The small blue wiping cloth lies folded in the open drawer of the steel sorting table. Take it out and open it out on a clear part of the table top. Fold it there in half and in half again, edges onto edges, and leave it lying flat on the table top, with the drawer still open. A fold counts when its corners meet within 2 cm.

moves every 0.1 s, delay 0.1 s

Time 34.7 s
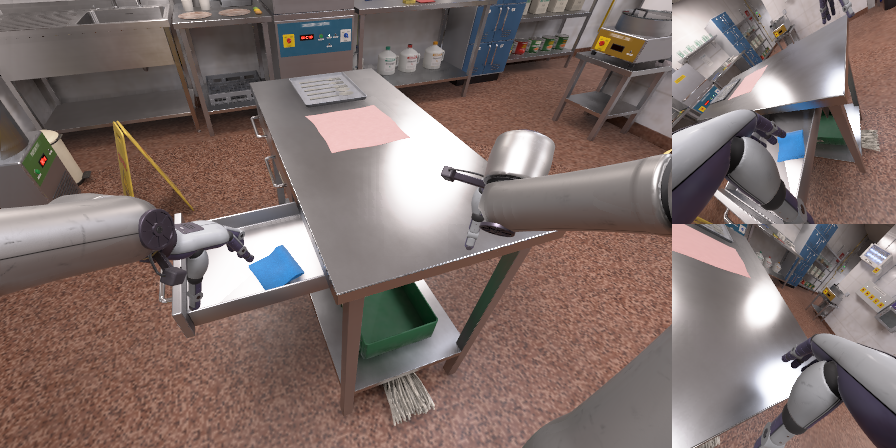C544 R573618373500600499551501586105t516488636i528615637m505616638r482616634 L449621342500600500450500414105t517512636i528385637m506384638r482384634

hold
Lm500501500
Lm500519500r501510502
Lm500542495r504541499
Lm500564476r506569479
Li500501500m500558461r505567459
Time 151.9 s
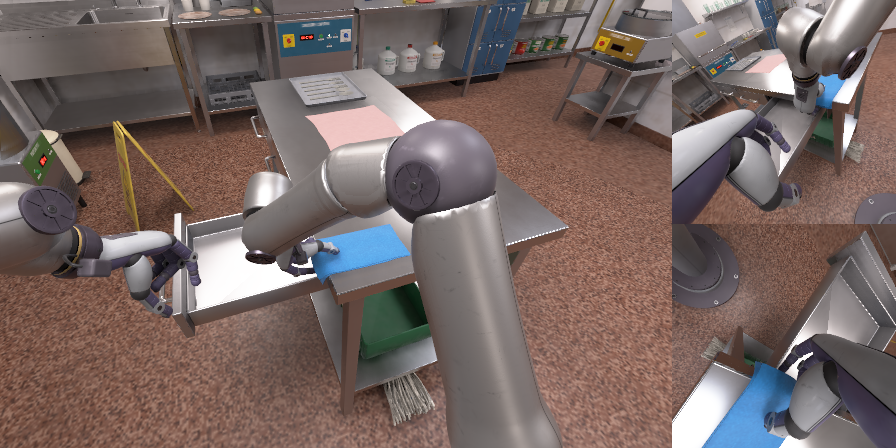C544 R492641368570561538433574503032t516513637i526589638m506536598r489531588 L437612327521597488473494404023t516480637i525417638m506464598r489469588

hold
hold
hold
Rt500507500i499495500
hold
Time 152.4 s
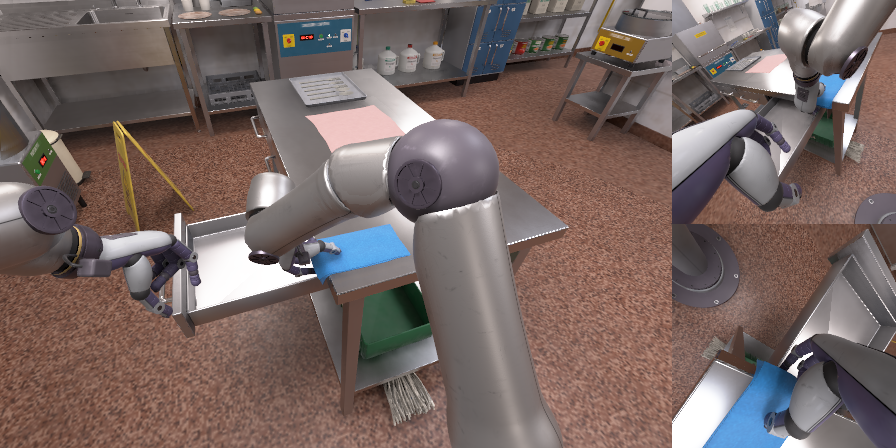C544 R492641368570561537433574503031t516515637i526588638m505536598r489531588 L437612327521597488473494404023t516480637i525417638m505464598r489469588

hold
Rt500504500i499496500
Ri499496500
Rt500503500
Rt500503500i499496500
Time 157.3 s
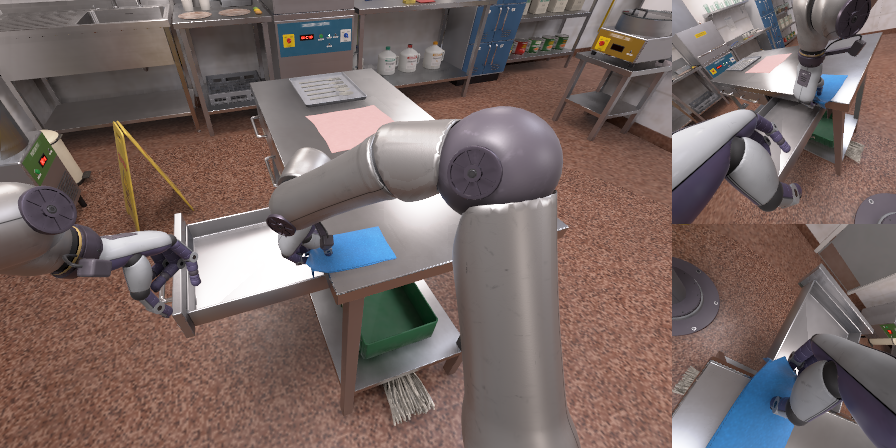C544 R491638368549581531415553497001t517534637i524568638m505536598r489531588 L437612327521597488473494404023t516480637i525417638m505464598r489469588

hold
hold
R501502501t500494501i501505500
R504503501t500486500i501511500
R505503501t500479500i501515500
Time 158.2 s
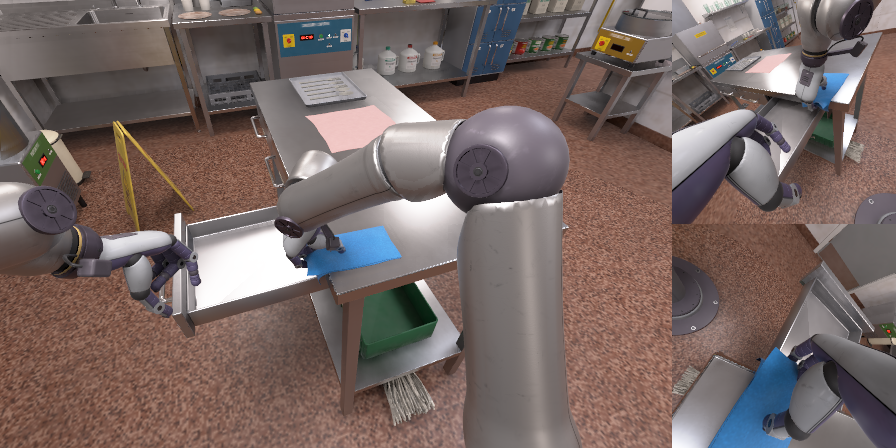C544 R493639369549581531415553497036t517509637i526588638m505536598r489531588 L437612327521597488473494404023t516480637i525417638m505464598r489469588

R503503501i500501500
R502503501t500501500
R502503501
R503503500
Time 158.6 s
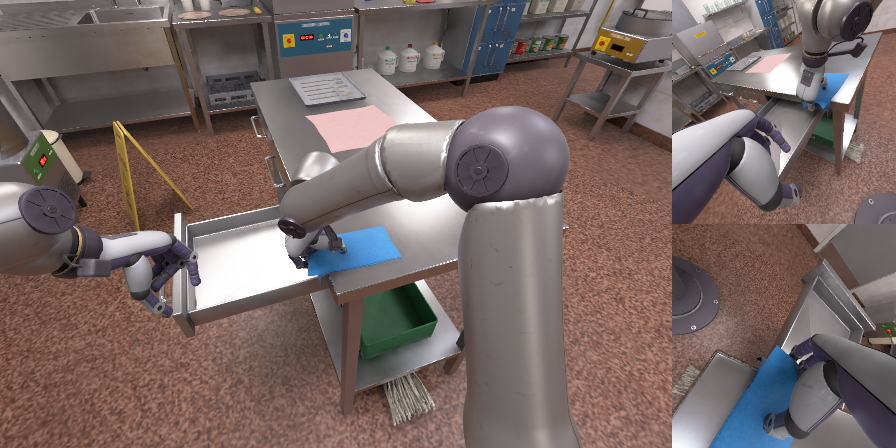C544 R494640369549581531415553497034t516512637i526590638m505536598r489531588 L437612327521597488473494404023t516480637i525417638m506464598r489469588

R503503500
R502503501
R502503501
R502502501
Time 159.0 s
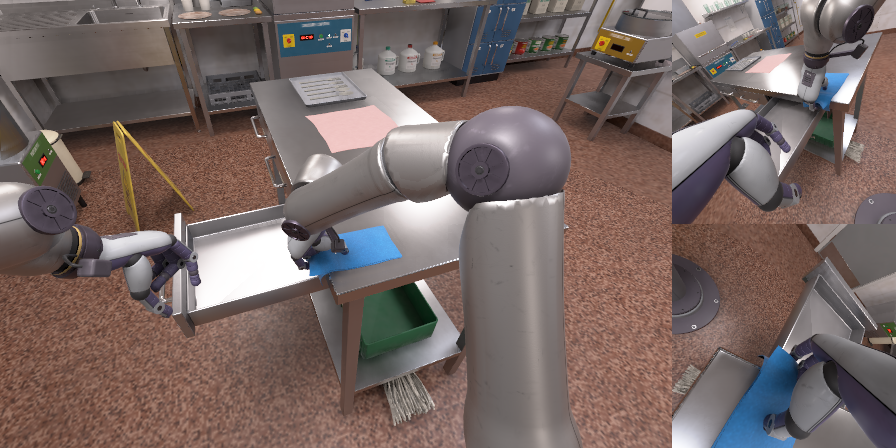C544 R495641369550581532415553498036t516511637i526590638m505536598r489531588 L437612327521597488473494404023t516480637i525417638m505464598r489469588

Rt501502500
Rt502503500
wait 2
R502503500t502496501i501507500
R504505501t502490501i501511500
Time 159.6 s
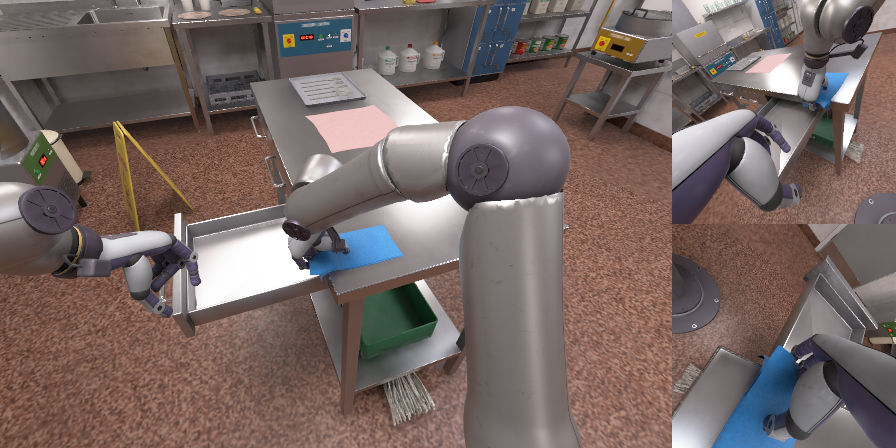C544 R495641370550581532415553498038t516509637i526591639m506536598r489531588 L437612327521597488473494404023t516480637i525417638m506464598r489469588

R505506501t502489500i501510500
R504505501t502492500
R504503501t502495499
R504503501m500501502
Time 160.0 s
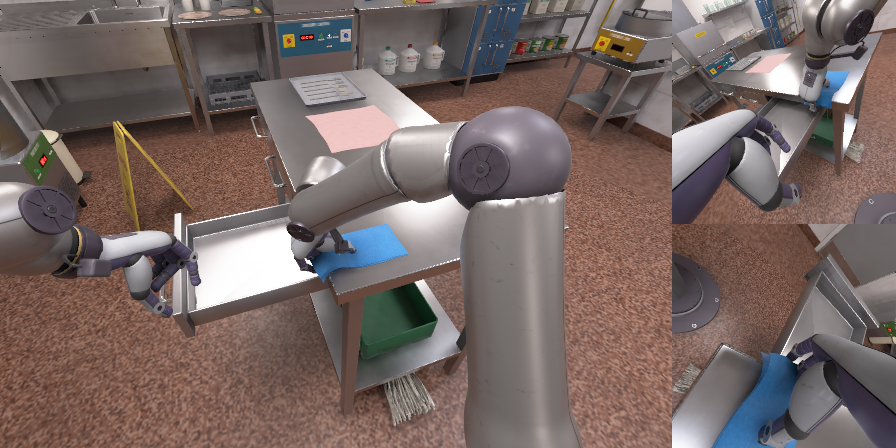C544 R497642370549581532415553498054t517497637i527601639m506536597r489531588 L437612327521597488473494404023t516480637i525417638m506464598r489469588

R504503501t501500500
Rt500501500m500501503
Rt499503500
Rt499504500
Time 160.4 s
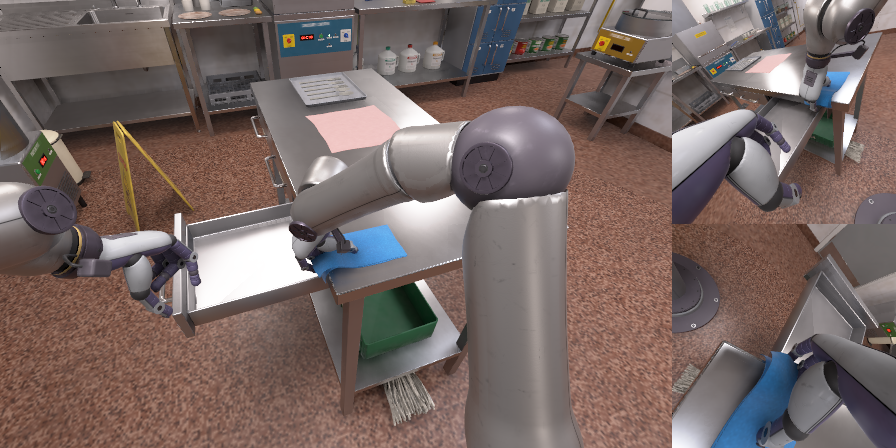C544 R497642370549581532415552497054t518498637i527601639m506536597r489531588 L437612327521597488473494404023t516480637i525417638m505464598r489469588

Rt499503500m500501503
Rt499503501
hold
R503503500t500505500i500499500m500500502
R502497499498501499500t500510500i499493500m500500501
R499491498t500511500i499490500
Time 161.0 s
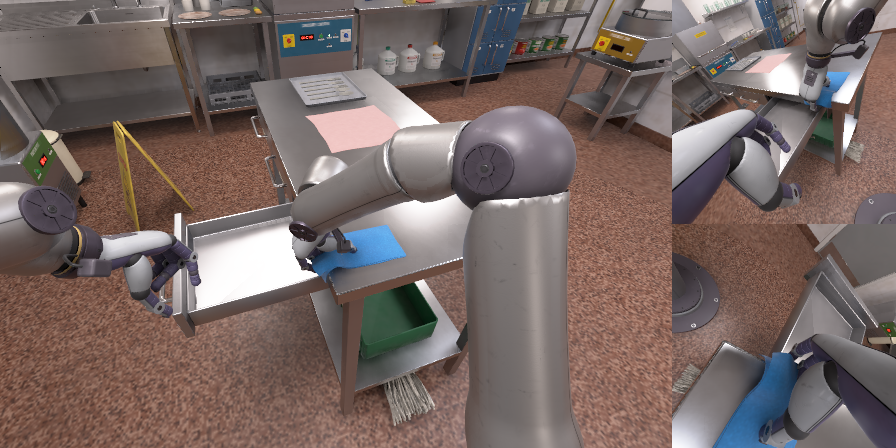C544 R497642370549581531415553497047t516504637i527599639m506537599r489531588 L437612327521597488473494404023t516480637i525417638m505464598r489469588

R494489498499500499500t500511500i499490500
R491489497t500510500i499490500
R489490496499500501500t500510500i499489500
R487491496499500504500t500501500i500498500m500500499r500500499
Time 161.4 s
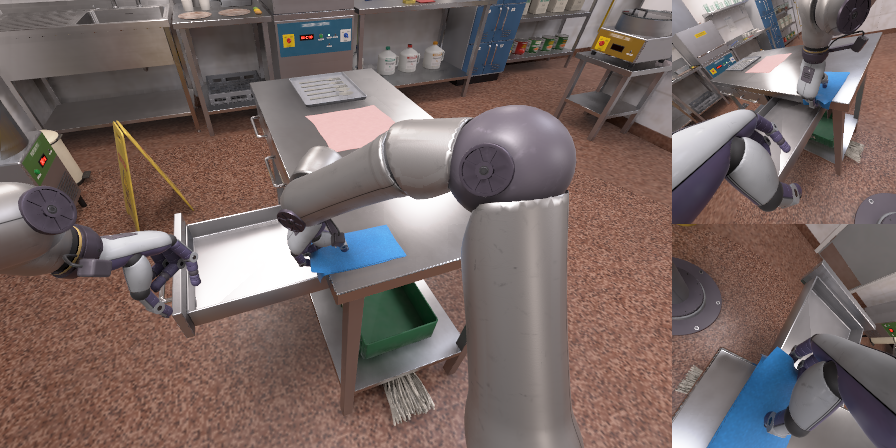C544 R494637368549582530415553497027t516517637i526585639m506537599r489531588 L437612327521597488473494404023t516480637i525417638m505464598r489469588

R487494496499500504500t500507499i499492499m500499497r500499497
R489496497499500504500t500501500i500497500m500499500r500499500
R491497498498500505500t500499500i500498500m500500501r500500501
R494498498498500507500t500505500i499493499m500500499r500500499
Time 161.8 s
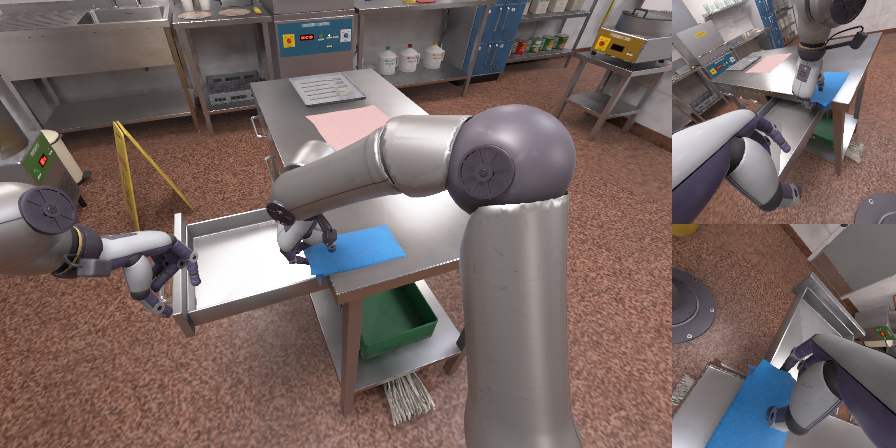C544 R488635367544585528412547496022t516520637i525581638m505536598r489530588 L437612327521597488473494404023t516480637i525417638m505464598r489469588

R497501499498500507500t500501500i500501500m500501500r500501501
R500503500498501506500t500501500i500502500m500500501
R502504501498501506500
R503505502498500505500i500501500
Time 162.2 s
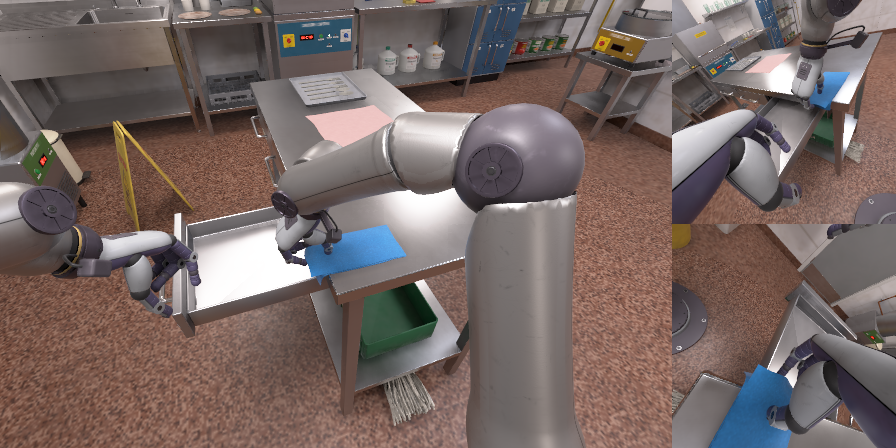C544 R488636366535590525407538495020t516521637i525581638m506536599r489531588 L437612327521597488473494404023t516480637i525417638m505464598r489469588

R503506502499500503500
R501505501499500502500
R501503500
R500501500500500501500
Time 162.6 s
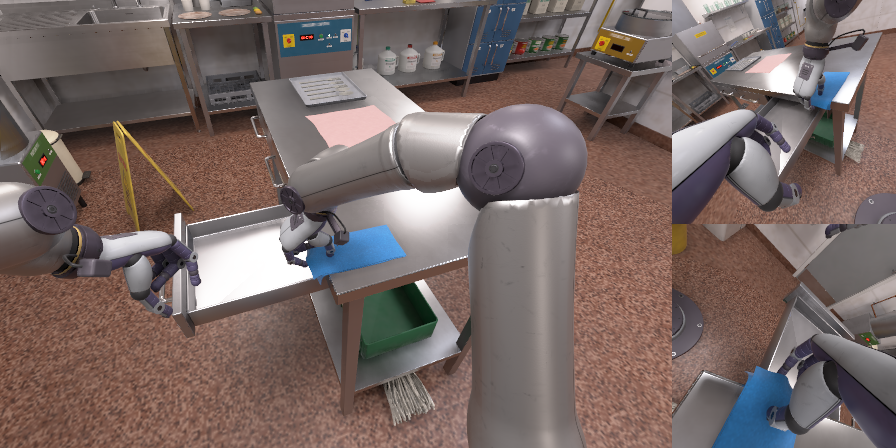C544 R488638367532592524406534494021t516521637i525581638m506536599r489531589 L437612327521597488473494404023t516480637i525417638m505464598r489469588

hold
hold
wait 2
R501502501t500498500i500503500
R502503501t501496500i501504500
